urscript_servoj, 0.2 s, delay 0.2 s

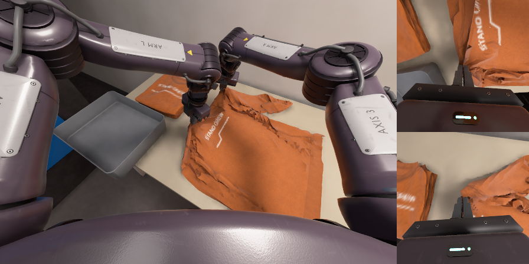R joints 99 11 -114 51 -60 3 -32, 724 -127 140, 42 -3 -91, -22 -97 -8, 2. L joints 114 3 -120 85 -70 21 119, 504 16 141, 7 13 -99, -76 -64 -14, 2. Torso joints 700. Base. Head 0 55. Camera 120 -7 605, 57 0 -82, 0 -100 0
servoj([1.7289, 0.1860, -1.9904, 0.8869, -1.0547, 0.0452, -0.5598]) # right
rq_move(250) # right
servoj([1.9887, 0.0550, -2.0912, 1.4822, -1.2281, 0.3671, 2.0771]) # left
rq_move(250) # left
set_torso([0.700])
set_base([0.000, 0.000, 0.0000])
set_head([-0.0011, 0.9607])

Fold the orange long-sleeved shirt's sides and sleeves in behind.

servoj([1.8343, 0.2009, -2.0196, 0.9731, -1.0720, 0.1028, -0.7659]) # right
rq_move(254) # right
servoj([2.1152, 0.0687, -2.0961, 1.5519, -1.2446, 0.4473, 1.8173]) # left
rq_move(252) # left
set_base([0.000, 0.000, -0.0002])
